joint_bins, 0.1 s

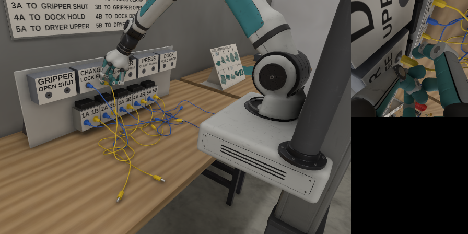R joints 4 38 93 -145 -32 9, 736 27 232, 38 28 -88, -74 67 -11, 35, tips 0 28 99, 20 -7 146, 16 22 108, -13 17 146, 15 4 119. Torso joints 784. Base. Camera -81 675 593, 51 -74 -45, -80 -60 9

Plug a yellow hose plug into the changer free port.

128 123 139 142 139 114 56 128 128 128 128 128 128 128 128 128 128 128 128 128 128 128 128 128 128 128
